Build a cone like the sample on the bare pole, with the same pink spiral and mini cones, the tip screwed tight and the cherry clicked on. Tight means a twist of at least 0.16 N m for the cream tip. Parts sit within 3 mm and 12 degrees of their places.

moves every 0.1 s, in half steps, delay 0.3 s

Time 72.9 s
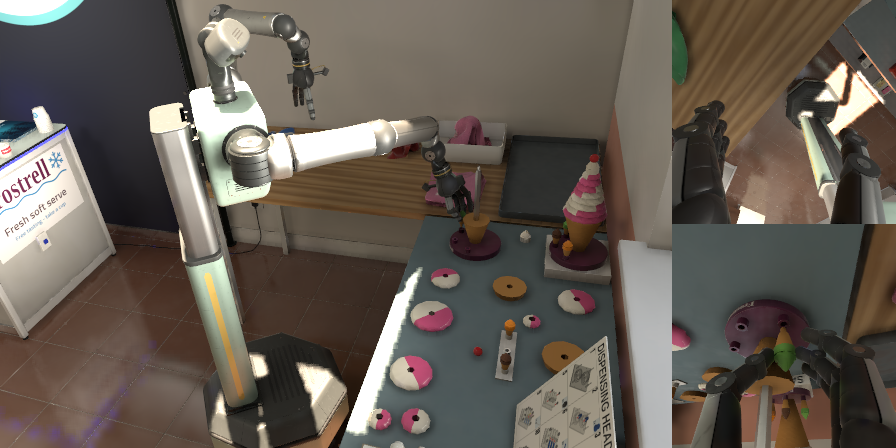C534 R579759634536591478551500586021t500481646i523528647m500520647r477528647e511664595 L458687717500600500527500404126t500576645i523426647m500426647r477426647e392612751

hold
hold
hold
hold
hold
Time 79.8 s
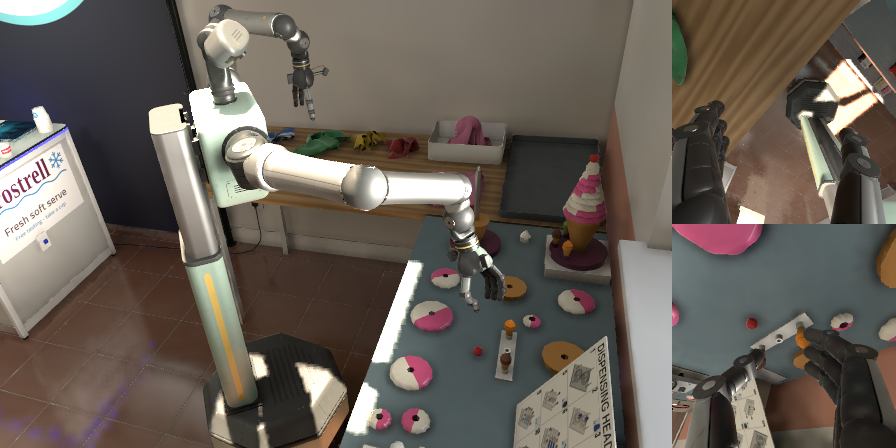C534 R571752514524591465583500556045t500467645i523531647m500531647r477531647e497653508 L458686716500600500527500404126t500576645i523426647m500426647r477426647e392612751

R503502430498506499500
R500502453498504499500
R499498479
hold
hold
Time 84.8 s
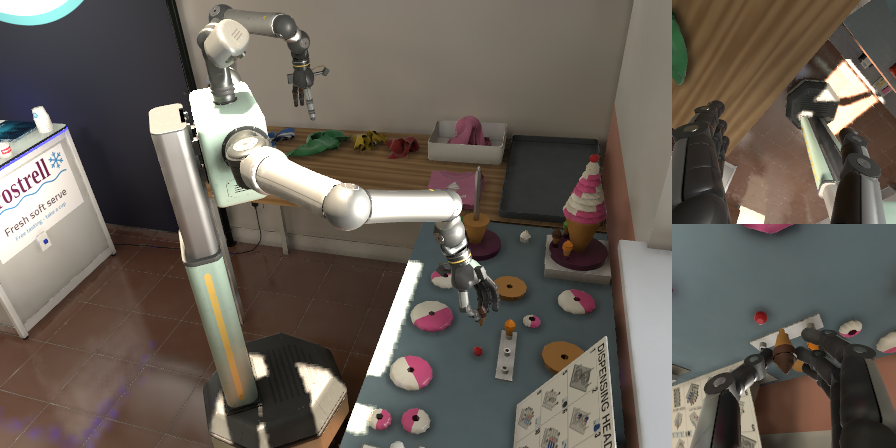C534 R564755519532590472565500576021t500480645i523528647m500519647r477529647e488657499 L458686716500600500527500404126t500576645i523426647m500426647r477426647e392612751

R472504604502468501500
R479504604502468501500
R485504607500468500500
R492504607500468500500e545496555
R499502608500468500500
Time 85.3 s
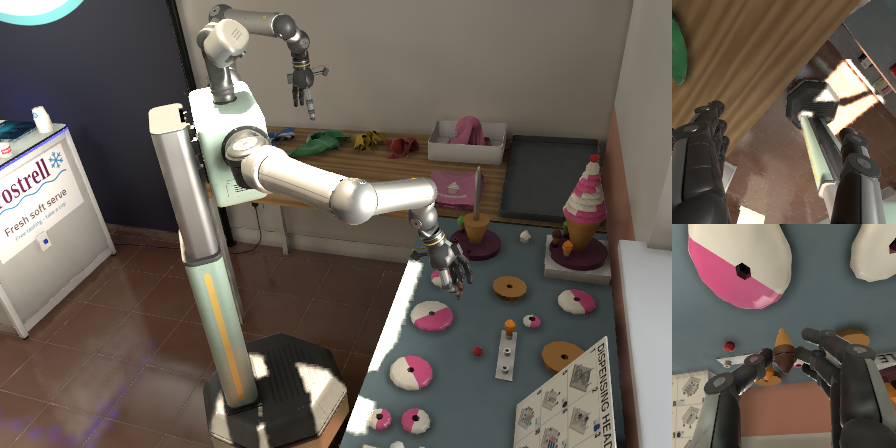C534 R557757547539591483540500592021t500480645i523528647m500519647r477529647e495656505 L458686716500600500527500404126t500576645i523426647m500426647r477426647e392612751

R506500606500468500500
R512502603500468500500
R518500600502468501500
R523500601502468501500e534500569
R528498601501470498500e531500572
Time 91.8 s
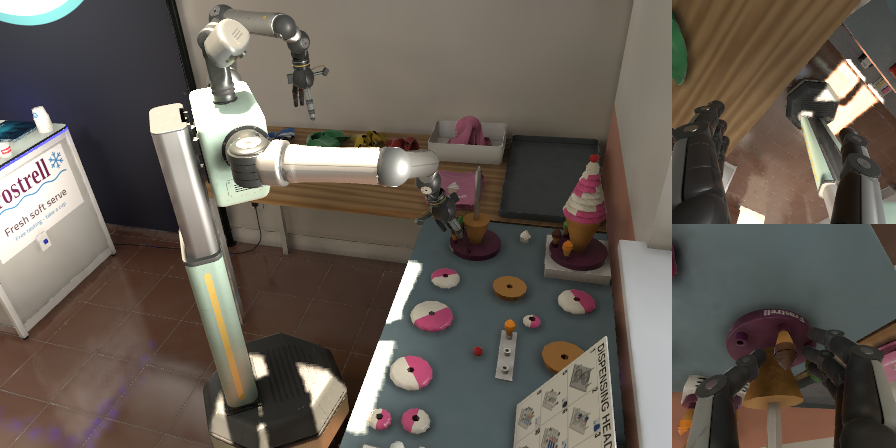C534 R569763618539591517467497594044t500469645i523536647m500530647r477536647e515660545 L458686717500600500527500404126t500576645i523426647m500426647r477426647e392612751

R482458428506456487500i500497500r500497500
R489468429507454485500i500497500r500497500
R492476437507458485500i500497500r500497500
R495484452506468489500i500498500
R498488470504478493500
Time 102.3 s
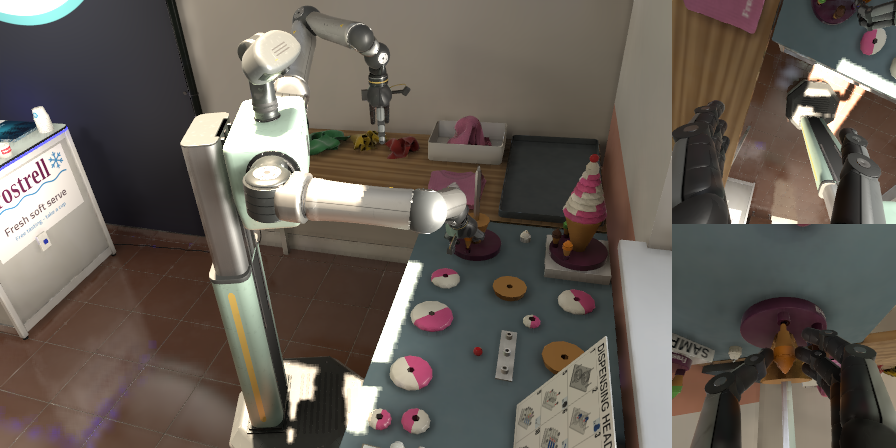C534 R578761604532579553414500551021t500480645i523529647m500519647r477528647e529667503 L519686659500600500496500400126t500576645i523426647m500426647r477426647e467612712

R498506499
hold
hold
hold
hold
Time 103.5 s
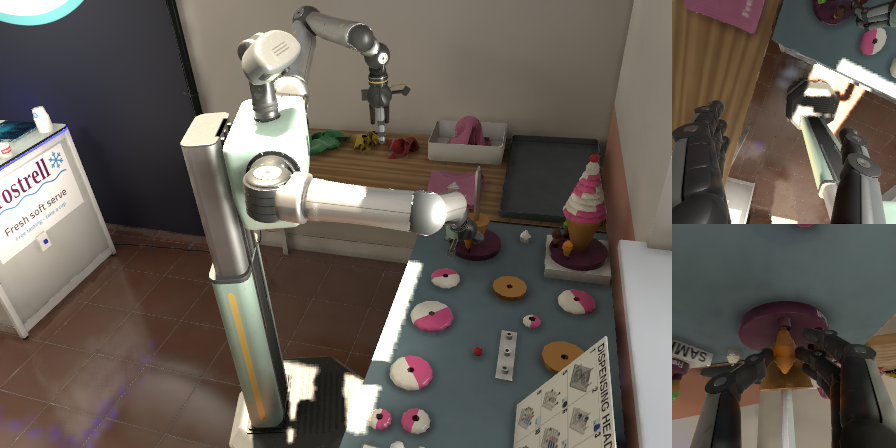C534 R578764604532579553414500551021t500480645i523529647m500519647r477528647e529669505 L519686659500600500496500400126t500576645i523426647m500426647r477426647e467612712

hold
hold
hold
hold
R498500499
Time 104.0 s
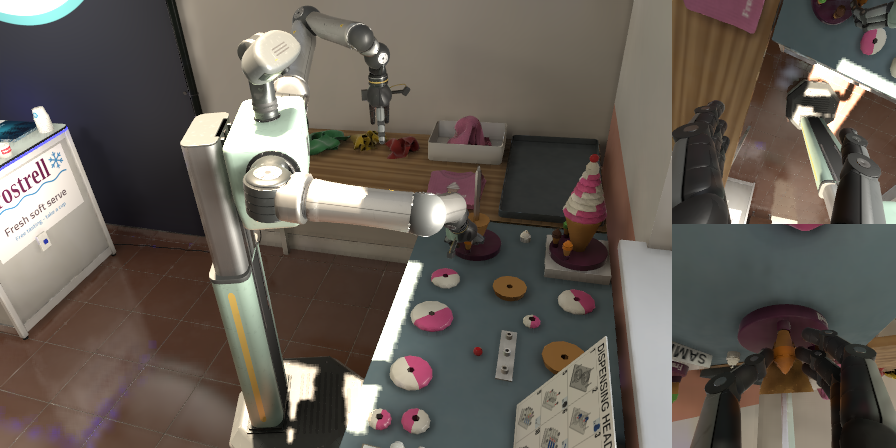C534 R578765604532579553414500551021t500480645i523529647m500519647r477528647e529670505 L519686659500600500496500400126t500576645i523426647m500426647r477426647e467612712

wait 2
Rt500500499m500499500
R498498499t500500501m500499500
Rt500499500i500501500m500501500r500501500
hold
Rt500499500i500502500m500501500r500502500
Ri500502500m500501500r500502500
R498496499t500495500i500505500m500505500r500505500
R497492497t500489500i500508500m500510500r500508500
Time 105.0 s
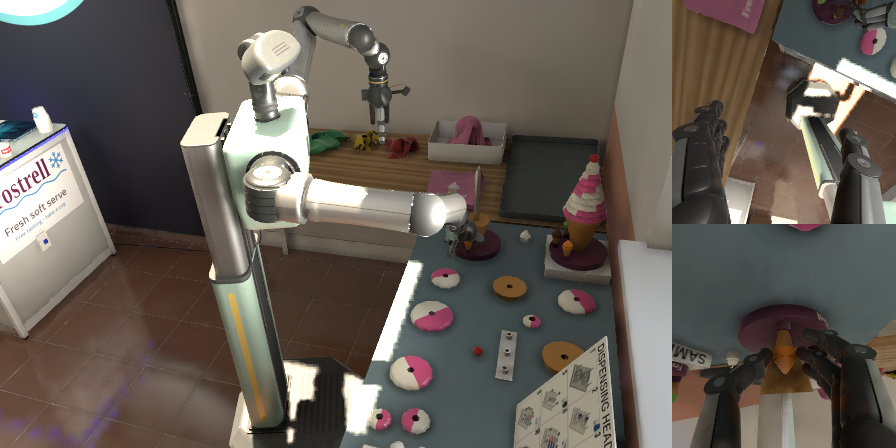C534 R578765604532579553414500551025t500478646i523530647m500521647r477529647e529670505 L519687659500600500496500400126t500576645i523426647m500426647r477426647e467612712

R493482489t500486499i500511500m500512500r500511500
R489472478t500486499i500512500m500512500r500512500
R490462461502504501500t500487499i500512500m500512499r500512500
R496460442502510501500t500487500i500511500m500512500r500512500
R508474427503518503500t500487500i500511500m500512500r500512500
R523490418505524507500t500487500i500511500m500512500r500512500e480496442
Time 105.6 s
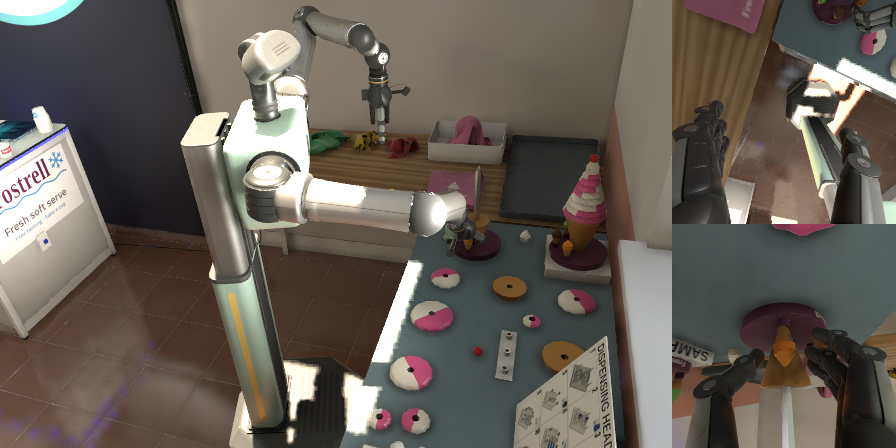C534 R576761601532579553414500551053t500464645i523543647m500535647r477542647e528666499 L519687659500600499496499400126t500576645i523426647m500426647r477426647e467612712

R531506414505526507500t500488500i500512500m500512500r500511500e481498451
R535514413505528507500t500488500i500511500m500511500r500510500
R537516411505528507500i500506500r500506500
R538516410505530507500i500502499r500502499
R537516414505528507500i500499499r500499499
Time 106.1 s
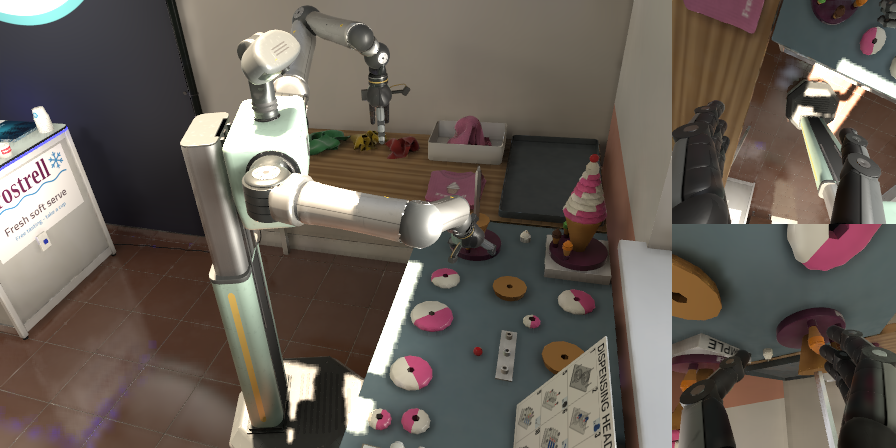C534 R581757582538578549425495566085t500448645i523558647m500551647r477558647e524664486 L519686659500600500496500400126t500576645i523426647m500426647r477426647e467612712

R532514423506526505500i500498500r500498500e483508473
R524510442505520504500i500497500r500498500
R516506461503514503500i500497500r500497500
R505502481i500497500r500497500
R501500493i500497500r500497500
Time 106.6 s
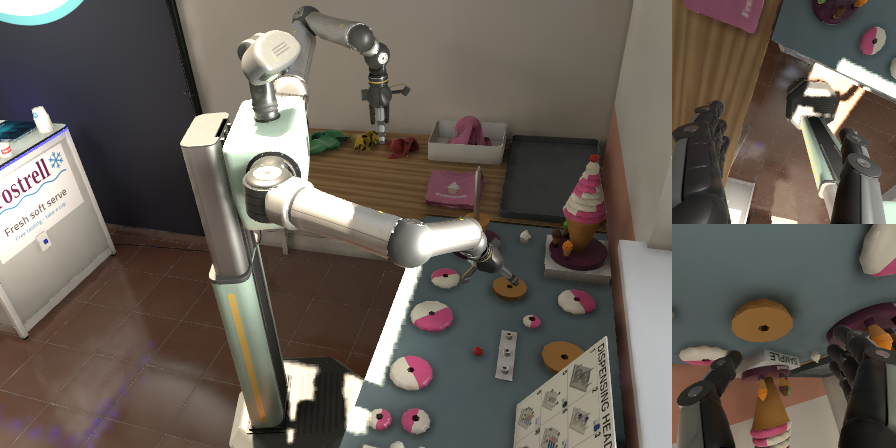C534 R591762557546578542447487584100t500440645i523562647m500558647r477562646e517667475 L519686658500600500496500400126t500576645i523426647m500426647r477426647e467612712

Ri500498500
hold
hold
R505512507
R513530516
R521542522
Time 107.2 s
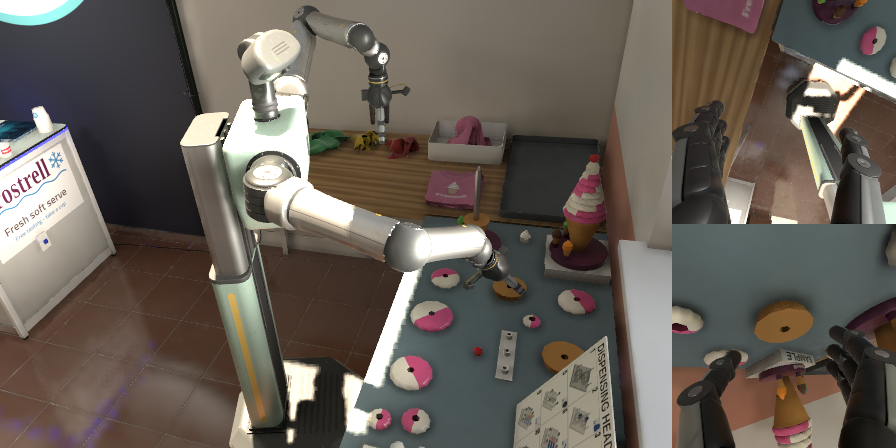C534 R593763553547578540450486586100t500440645i523558647m500558647r477559646e516668474 L519686659500600500496500400126t500576645i523426647m500426647r477426647e467612712

R525546526
R521540522
R514528514
R508514506
hold
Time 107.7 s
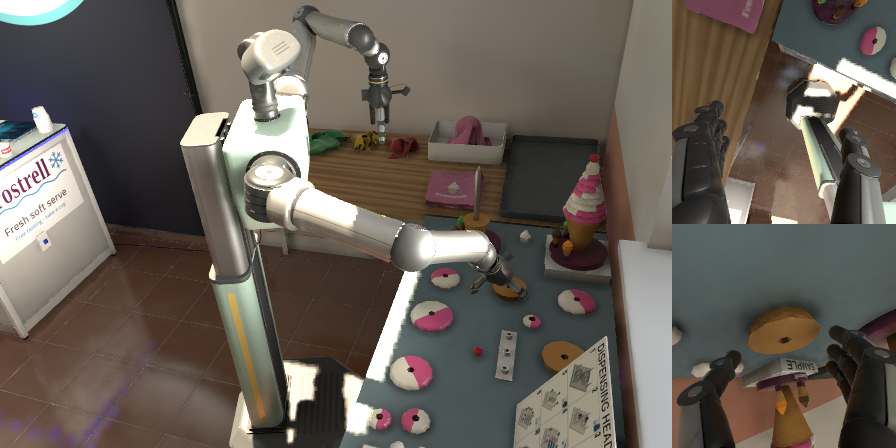C534 R598772558547579540450486586100t500440645i523558647m500558647r477559646e520674481 L519686659500600500496500400126t500576645i523426647m500426647r477426647e467612712

hold
hold
Rt500508499i500491500
Rt500509499i500482501
Rt500508500i500482501
Rt500505500i500483499
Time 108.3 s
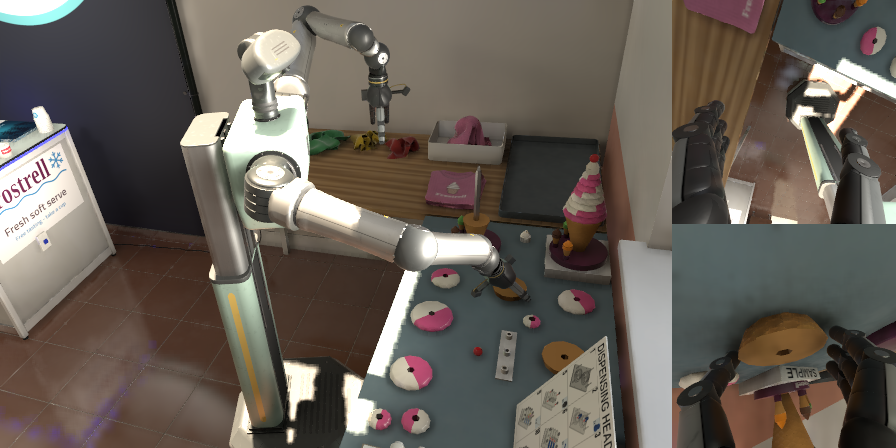C534 R600776560547578540450486586100t500440645i523558647m500558647r477559646e521677485 L519686659500600500496500400126t500576645i523426647m500426647r477426647e467612712

Rt500511499i500482499
Rt500513499i500482499
Rt500516499
Rt500520499
Rt500523499
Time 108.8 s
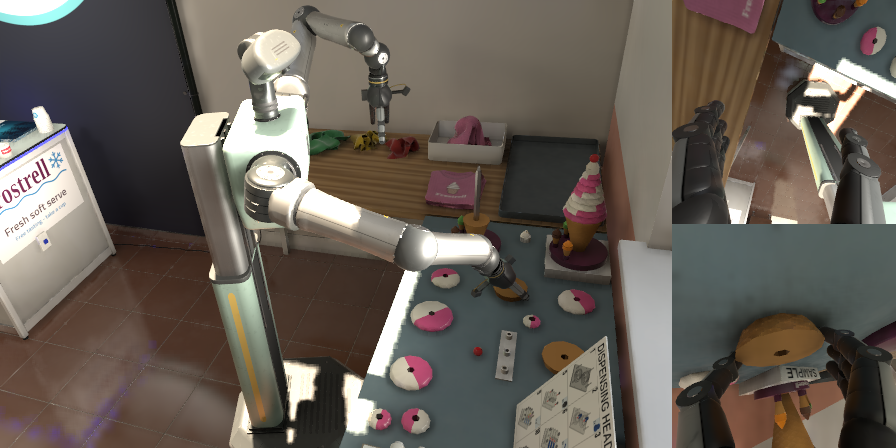C534 R600776560547579540450486586095t500445644i523546647m500558647r477559646e521677485 L519686659500600500496500400126t500576645i523426647m500426647r477426647e467612712

Rt500525499
hold
hold
hold
hold
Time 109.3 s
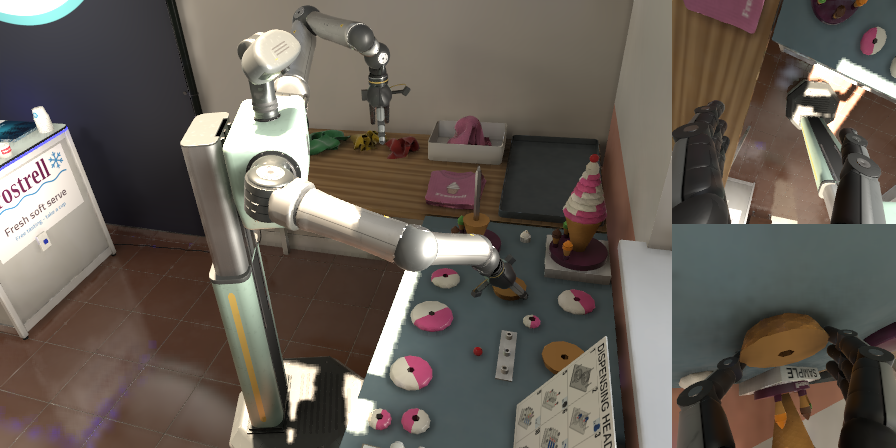C534 R600776560547579540450486586089t500452644i523551647m500558647r477559646e521677485 L519686659500600500496500400126t500576645i523426647m500426647r477426647e467612712

R498496499
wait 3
R497476497
R497452500e504468493
R496430507
R494418513499502502500
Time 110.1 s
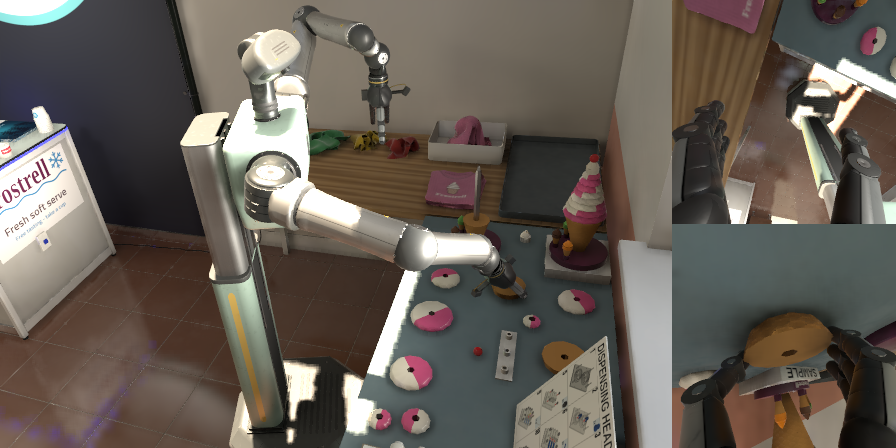C534 R600776560547579540450486586086t500454645i523554647m500558647r477559646e521677485 L519686659500600500496500400126t500576645i523426647m500426647r477426647e467612712

R492410519
R490406531500502500500
R489404535500502500500e508450509
R490402538500502500500e512444517
R490400541500502500500e509446520
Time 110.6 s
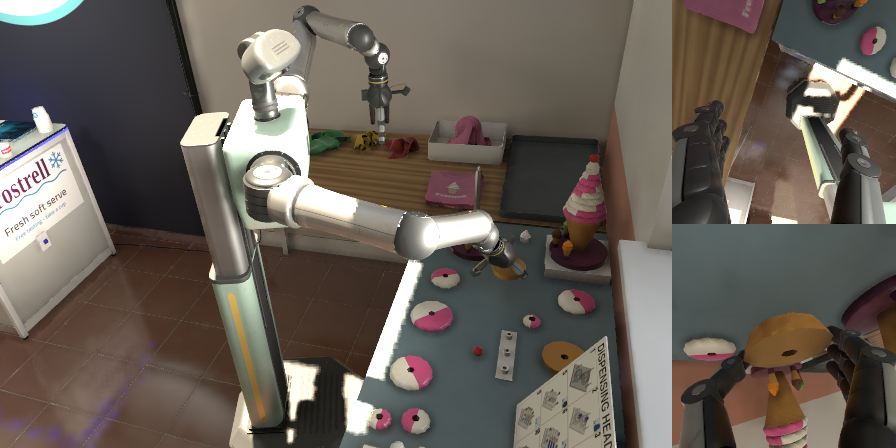C534 R599755564547579539452486586086t500454645i523554647m500558647r477559646e521664482 L519686659500600500496500400126t500576645i523426647m500426647r477426647e467612712

R487402541500504500500e510446526
R487400541e508450528
R487400544499502502500e506448531
R486408548500504503500e508452540
R486408555500504500500e508450548
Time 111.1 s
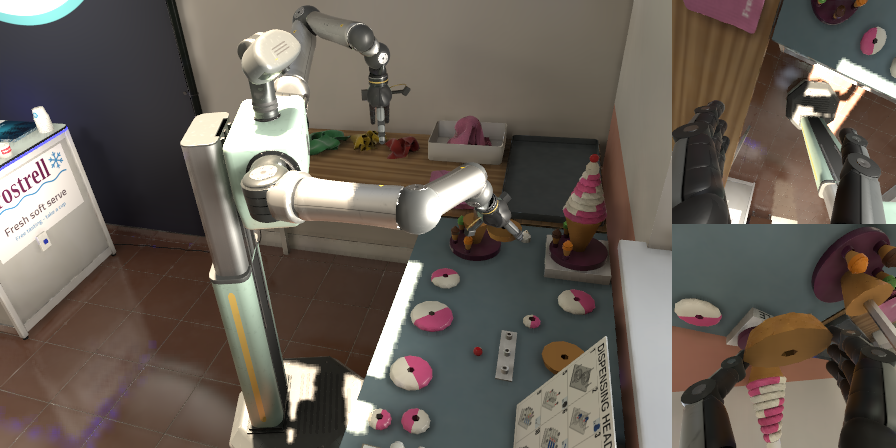C534 R597728575549578538454486588086t500454645i523554647m500558647r477559646e523648486 L519686659500600500496500400126t500576645i523426647m500426647r477426647e467612712

R485418563500504500500
R483424571
R480434582500504500500
R479444586
R479460589500504500500
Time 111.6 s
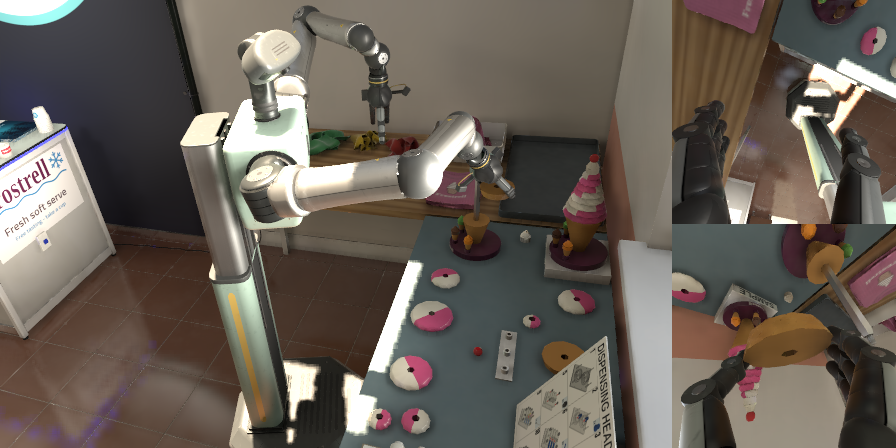C534 R594704591550579537457486589086t500454645i523554647m500558647r477559646e526636500 L519686659500600500496500400126t500576645i523426647m500426647r477426647e467612712

R480470587e499476590
R484484567500502500500e497486570
R487490544
R492496519
hold
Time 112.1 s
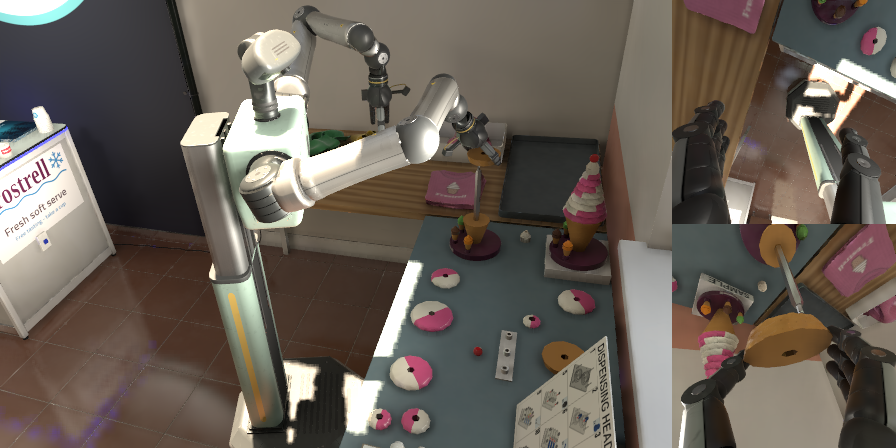C534 R590692615551579535460486590086t500454645i523554647m500558647r477559646e526629522 L519687659500600500496500400126t500576645i523426647m500426647r477426647e467612712

hold
hold
hold
R498518496
R499538492
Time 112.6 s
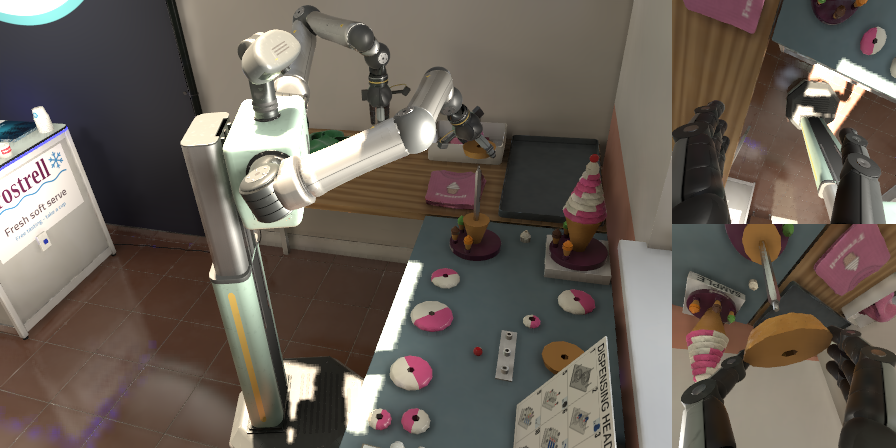C534 R590691619551579535460486590086t500454645i523554647m500558647r477559646e526629525 L519686659500600500496500400126t500576645i523426647m500426647r477426647e467612712

R500546490
R501544493
R500540497
R497534497
R497532497
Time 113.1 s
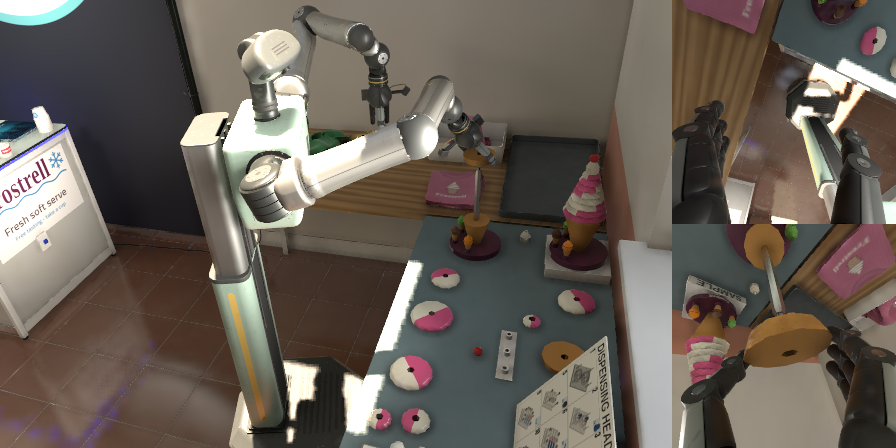C534 R590700618551579535460486590086t500454645i523554647m500558647r477559646e528634524 L519686659500600500496500400126t500576645i523426647m500426647r477426647e467612712

R497534497e505518504
R497546497e505522504
R500558497e506532505
R500578497e508544506
R500596497
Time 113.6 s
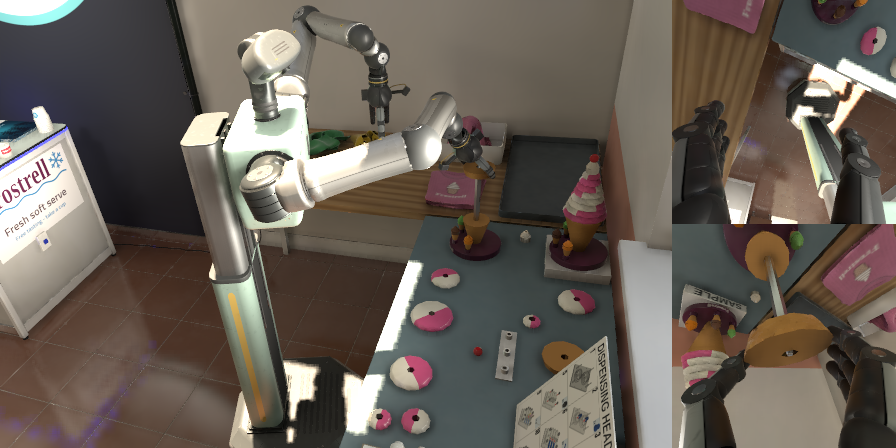C534 R590709618551579535460486590086t500455645i523554647m500559647r477559646e529639524 L519686659500600499496499400126t500576645i523426647m500426647r477426647e467612712

R500602497
R501600498
R501586498
R500568497e501538511
R501546498
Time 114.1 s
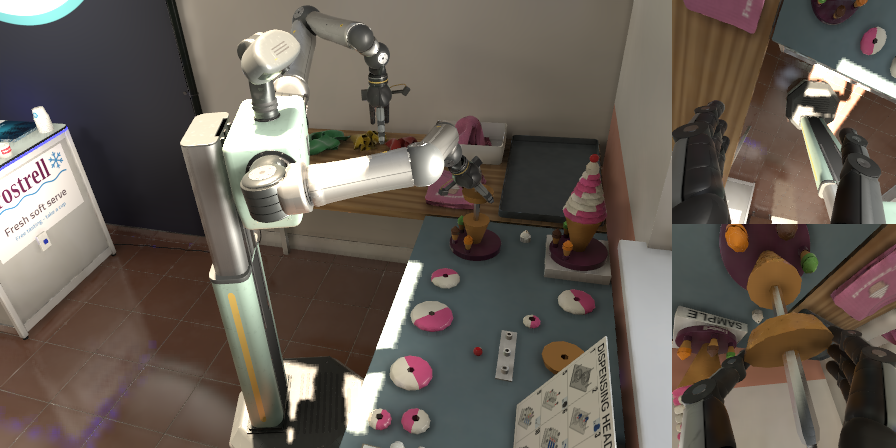C534 R590735618550579535460486590086t500455645i523554647m500559647r477559646e531655525 L519686659500600500496500400126t500576645i523426647m500426647r477426647e467612712

R501528498
R500512497
hold
R501498498
hold
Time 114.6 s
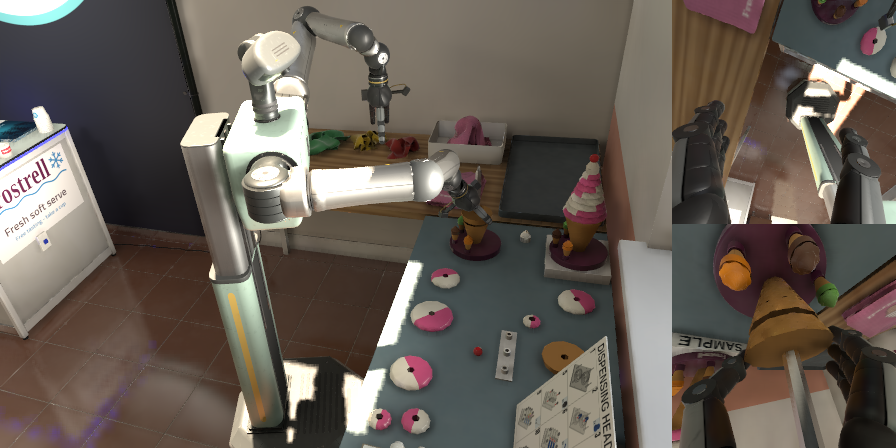C534 R590750618551579535460486590086t500455645i523555647m500559647r477559646e531662527 L519686659500600500496500400126t500576645i523426647m500426647r477426647e467612711

Rt500495500i500480500
Rt500498500i500493501
R501496498t500501500i500501500m500501500
Rt500503500r500501500
R501494496t500502500i500502500m500502500r500502500
Rt500500501m500502500
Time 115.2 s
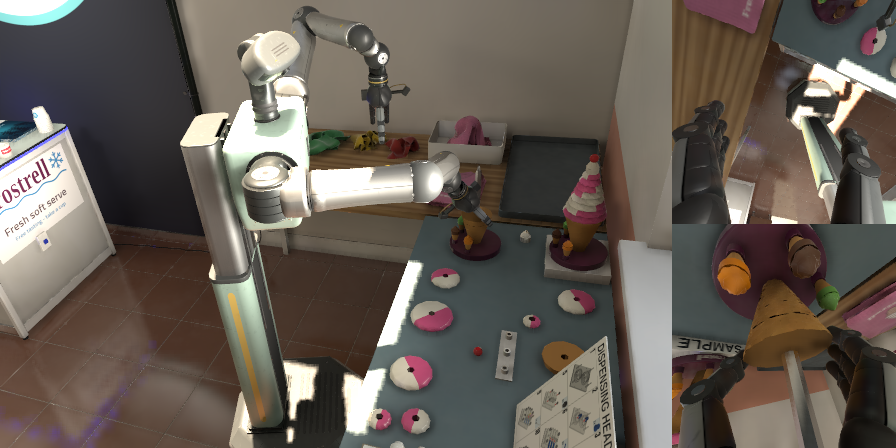C534 R590750619550579535460486590089t500452645i523554647m500559647r477559646e531662527 L518686659500600499496499400126t500576645i523426647m500426647r477426647e467612711

R495490496t500497500i500502500m500504500r500504500
R482484488t500489501i500505500m500507500r500507500
R468478476t500484500i500509500m500508500r500507500
R461472460500504500500t500485500m500505500r500504500
R459468446500508500500t500489499i500502500m500501500r500501500
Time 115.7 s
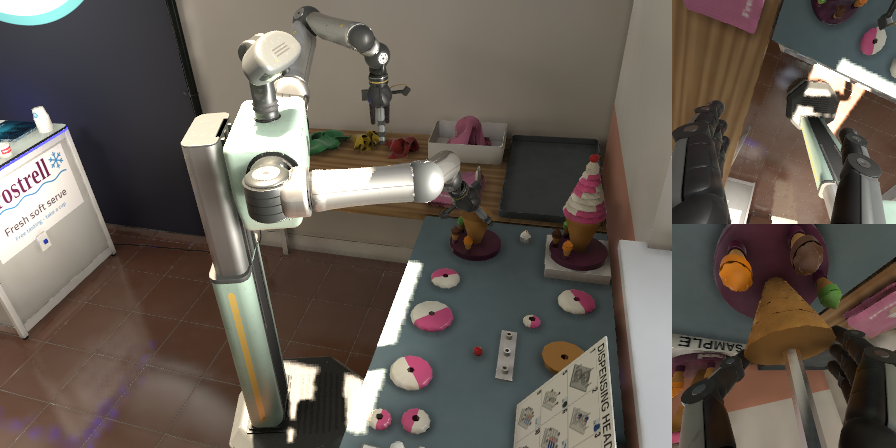C534 R590749618551579535460486590093t500452645i523559647m500563647r477562647e531661525 L519687659500600500496500400126t500576645i523426647m500426647r477426647e467612711

R472476427500512500500i500498500m500498500r500498500e497476443
R488490410500518500500m500497500r500497500
R506504404500524500500m500497500
R516514402499526502500
R523516400500526500500t500499500m500498500e491502448
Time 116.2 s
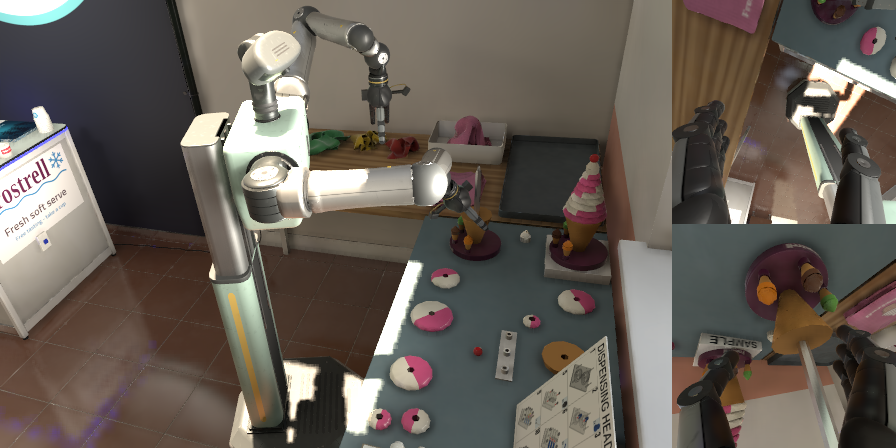C534 R581743603554579531467486593114t500436645i523565647m500568647r477566647e531655510 L519686659500600499496499400126t500576645i523426647m500426647r477426647e467612712

R524516398500528500500
R525518397498528499500
R524520398497528500500
R524518398500528500500e486508457
R526518399500528500500e489506460
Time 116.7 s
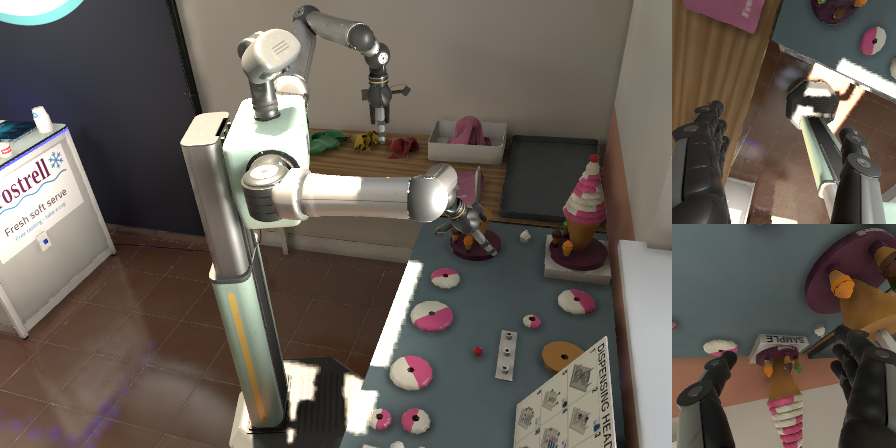C534 R586747575559579517491486599112t500434645i523564647m500564647r477564647e527657495 L519687659500600499496499400126t500576645i523426647m500426647r477426647e467612712

R527518398500528500500e484508463
R526518399500528500500e485512465
R525518397500528500500e483512468
R526518399500528500500e486510473
R526516399498528499500e489508476
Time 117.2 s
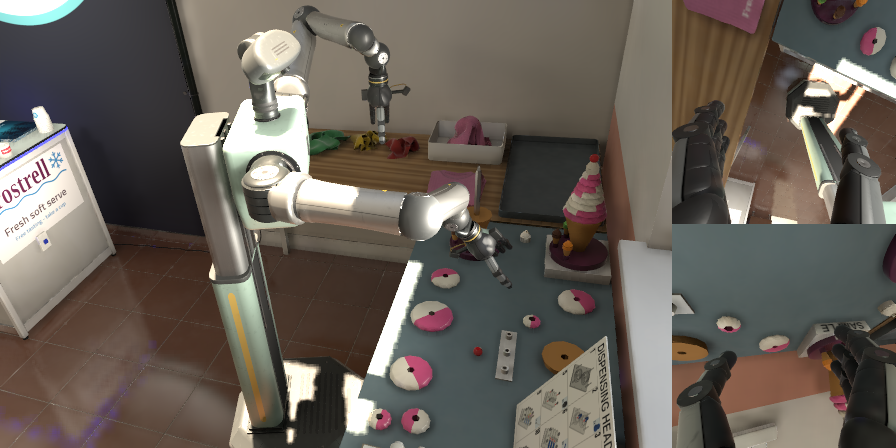C534 R593752547561579500517486598112t500434645i523564647m500564647r477564647e522660483 L519686659500600499496499400126t500576645i523426647m500426647r477426647e467612712

R524518398498528499500e488510480
R526518399500528500500
R526520399500528500500
R526518402500526500500
R522516410500524500500
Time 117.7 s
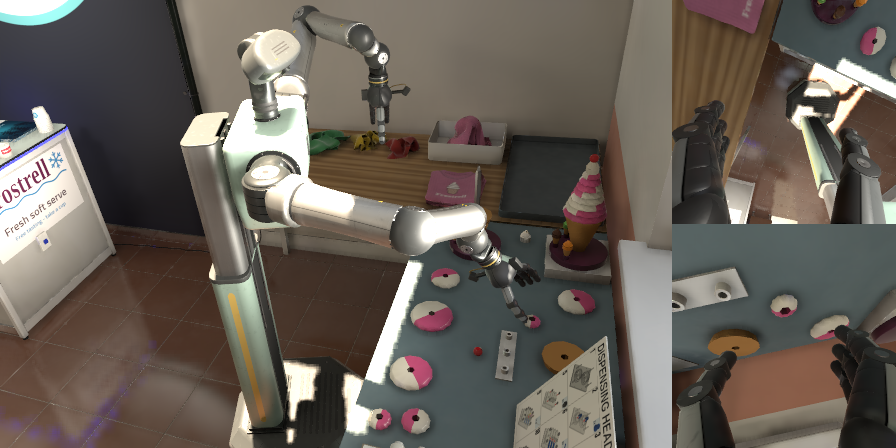C534 R600758519559579484542487590112t500434645i523564647m500564647r477564647e518662476 L519686659500600500496500400126t500576645i523426647m500426647r477426647e467612712

R516510430500520500500e500508503
R510506454498514499500
R505502478498506499500
R499500494
hold
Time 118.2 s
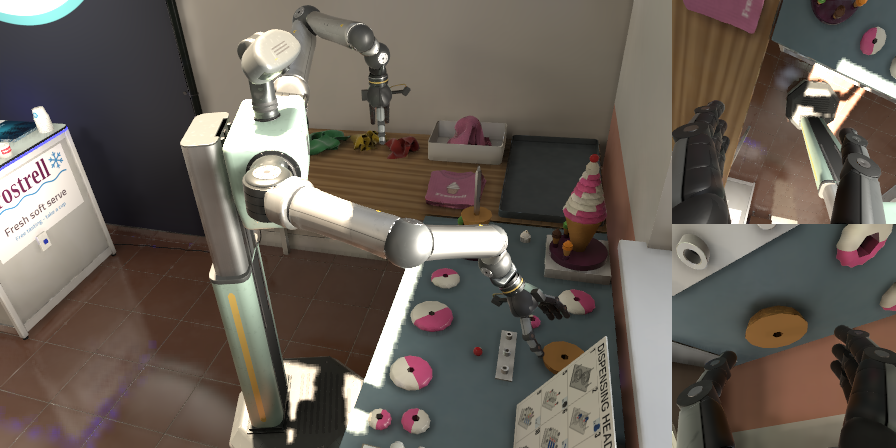C534 R606762495554579471561487578112t500434645i523564647m500564647r477564647e517665474 L519686658500600500496500400126t500576645i523426647m500426647r477426647e467612712

hold
R498498499
R500500497
R509512495
R519528492
R527540489
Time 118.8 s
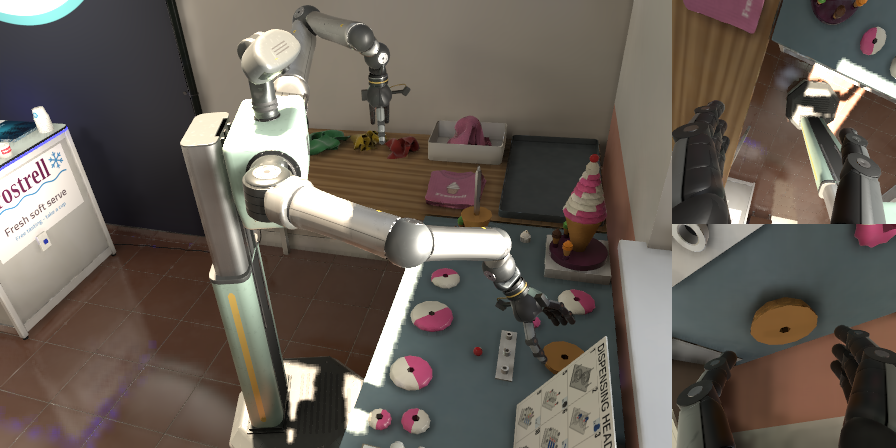C534 R606763493554579470562487577112t500434645i523564647m500564647r477564647e517666474 L519686659500600500496500400126t500576645i523426647m500426647r477426647e467612712

R531546484
R527538486
R519526490
R508512494
hold
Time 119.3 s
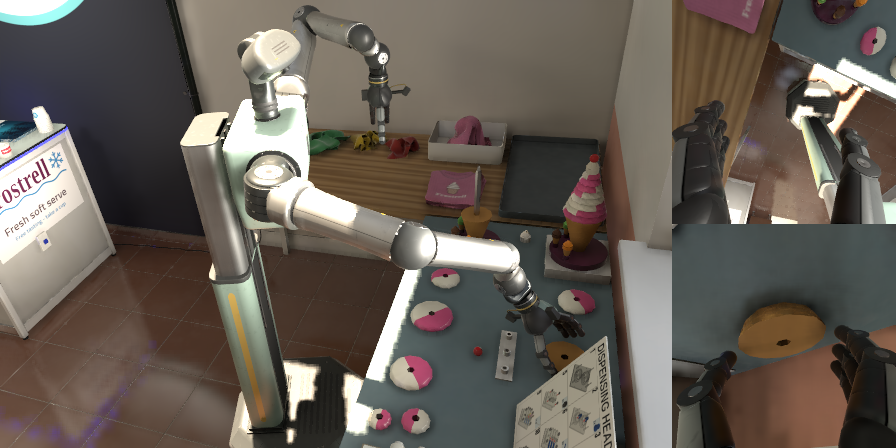C534 R613773490553579469563487577112t500434645i523564647m500564647r477564647e519672479 L519686659500600500496500400126t500576645i523426647m500426647r477426647e467612712

hold
hold
Rt500507500i500493500
Rt500508500i500485502
Ri500485502
Rt500505500i500486501
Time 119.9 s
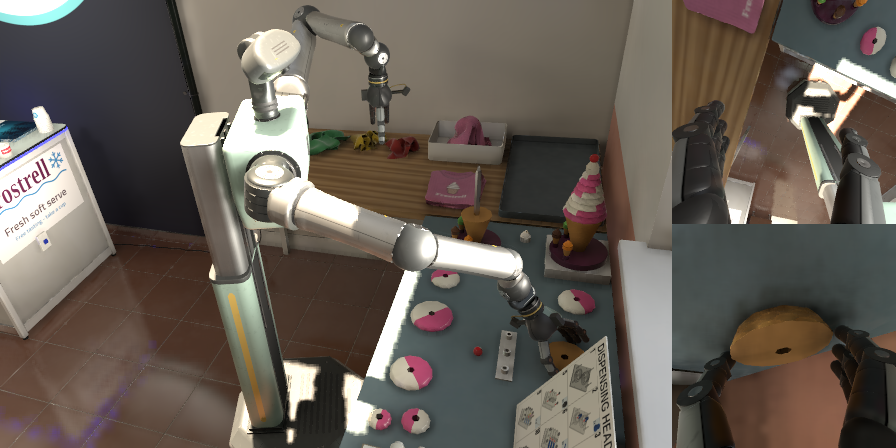C534 R615775489554579470562487577111t500435645i523563647m500564647r477564647e520675482 L519686659500600500496500400126t500576645i523426647m500426647r477426647e467612712

Rt500507500i500482501
Rt500508500
Rt500510500
Rt500513501
Rt500517501
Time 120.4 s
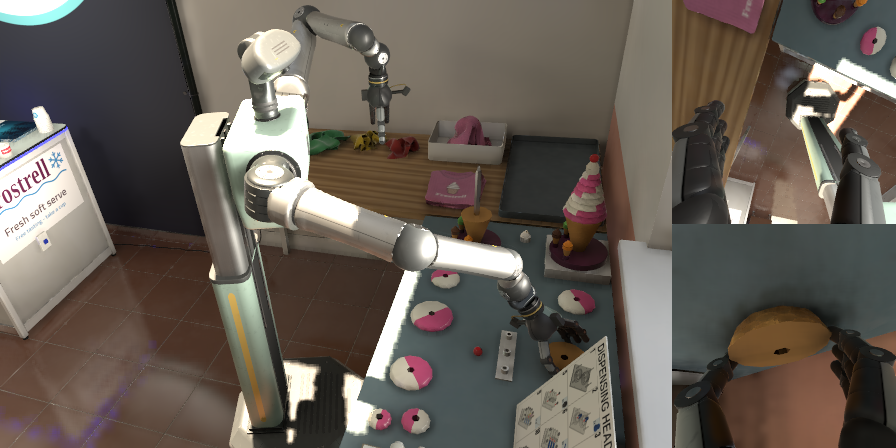C534 R615775489554579470562487577108t500439644i523554648m500564647r477564647e520675482 L519686659500600500496500400126t500576645i523426647m500426647r477426647e467612712

Rt500520502
hold
hold
R497476500
R497452503e500470490
R494432516500496500500e502458488
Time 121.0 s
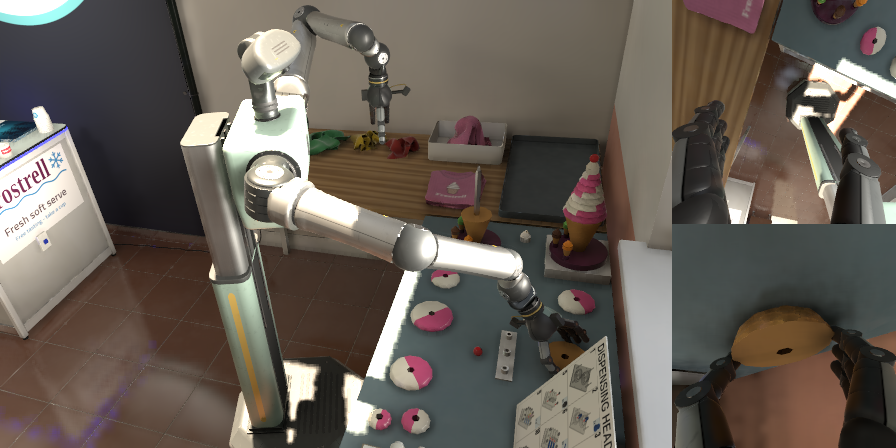C534 R615775489554579470562487577103t500443645i523557648m500564647r477564647e520675482 L519686659500600500496500400126t500576645i523426647m500426647r477426647e467612712

R488426534500492500500e500456490
R486426555500488500500
R482432573500482500500
R480438582500480500500
R479442586500480500500
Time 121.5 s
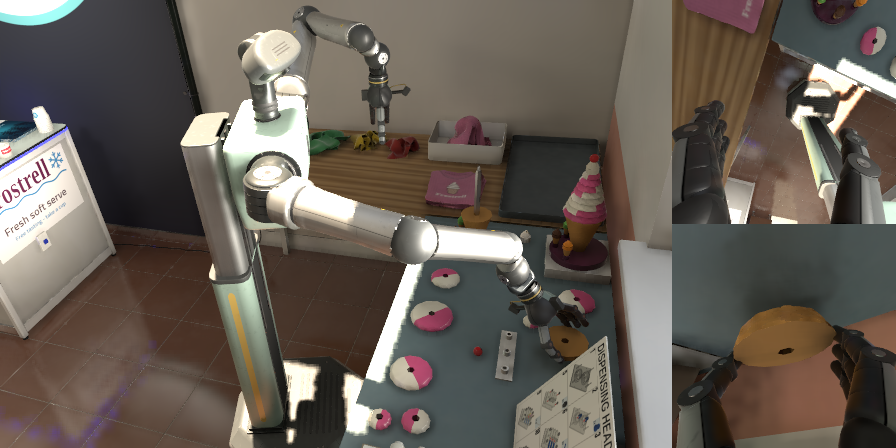C534 R614761495555578472559487580102t500444645i523558648m500564647r477564647e519664478 L519686658500600500496500400126t500576645i523426647m500426647r477426647e467612712

R478442590500478500500e509464518
R478440590500478500500
R477440588499480502500
R477440588500478500500
R477442588500478500500
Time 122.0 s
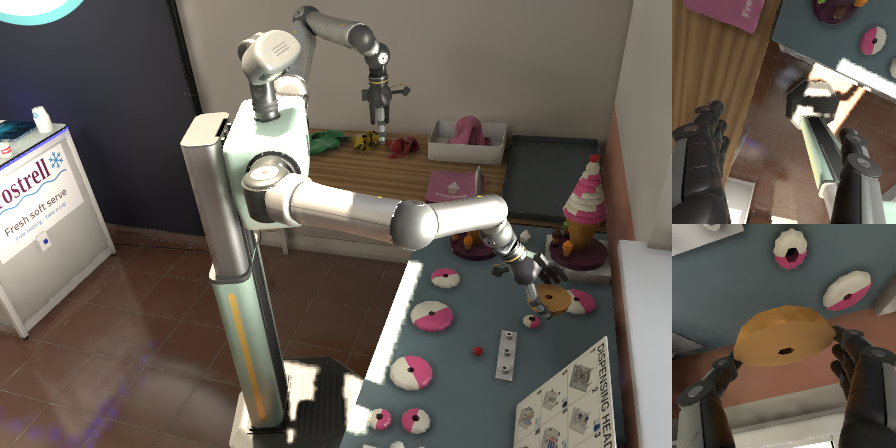C534 R609744518560578484542487590102t500444645i523558647m500564647r477564647e520654480 L519687659500600500496500400126t500576645i523426647m500426647r477426647e467612712

R477442588500478500500e513466534
R477440588500478500500
R477440588500478500500
R479442586502480501500
R479442586502480501500
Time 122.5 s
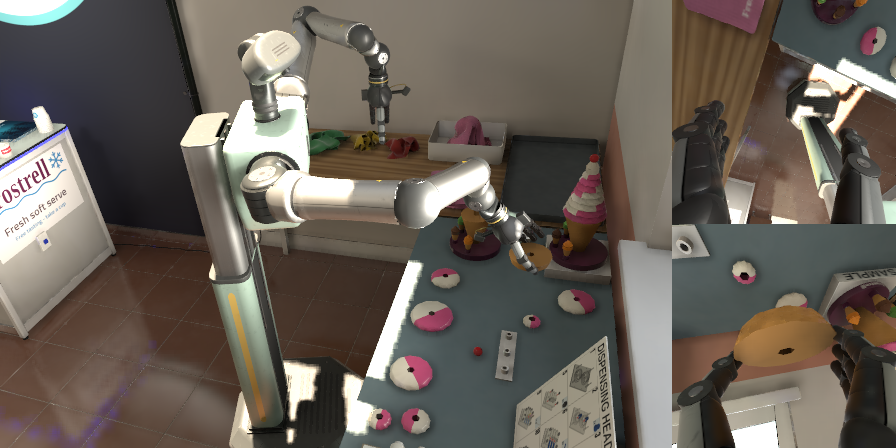C534 R604728543562578496522487597102t500444645i523558647m500564647r477564647e523646487 L519686659500600500496500400126t500576645i523426647m500426647r477426647e467612712

R477440588500478500500
R477442588500478500500e508468548
R477442588500478500500e505466548
R477442588500478500500e505472551
R477446588500478500500e504476552
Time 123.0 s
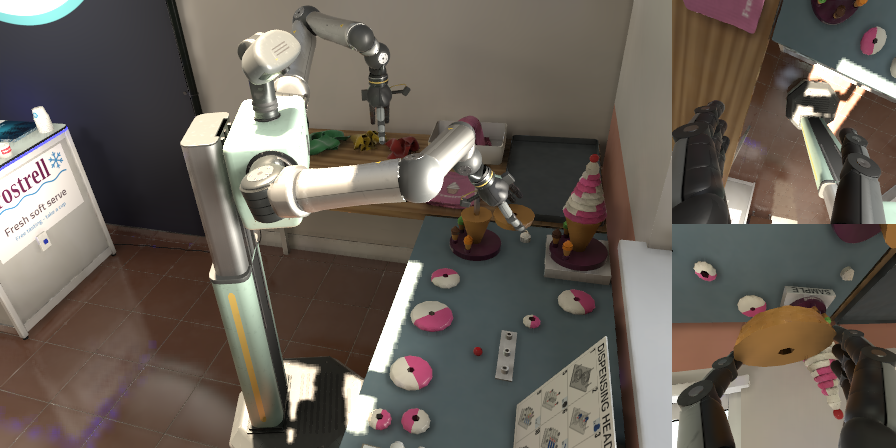C534 R599713569561579509502487599102t500444645i523558647m500564647r477564647e526638498 L519687659500600500496500400126t500576645i523426647m500426647r477426647e467612712

R476450592500478500500e503476557
R477452595501478498500e500476560
R477456595503478500500
R476462592502478501500
R477470588500480500500
